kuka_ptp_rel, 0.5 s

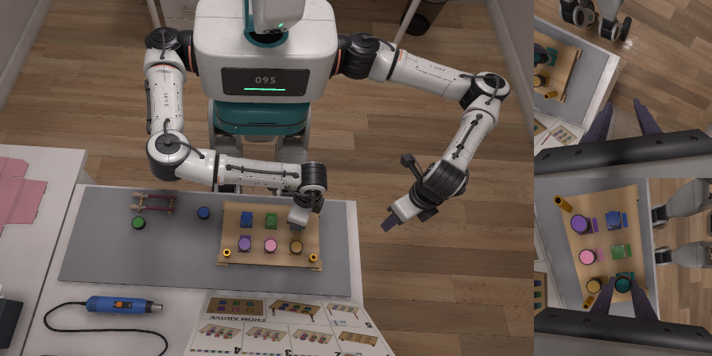R joints 94 -4 -97 83 95 -83 -162, 394 98 75, 1 0 -100, -94 35 -1, 36. L joints 94 70 -87 109 93 -96 -111, 418 350 130, 0 0 -100, -50 87 0, 49. Torso joints 302. Base. Camera 706 -35 989, -43 5 -90, 2 100 5

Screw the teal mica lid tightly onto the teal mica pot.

R: PTP_REL {A1 -1.19, A2 -0.04, A3 -0.82, A4 -0.10, A5 -1.09, A6 0.87, A7 0.03}
R: GRIP(27.7)
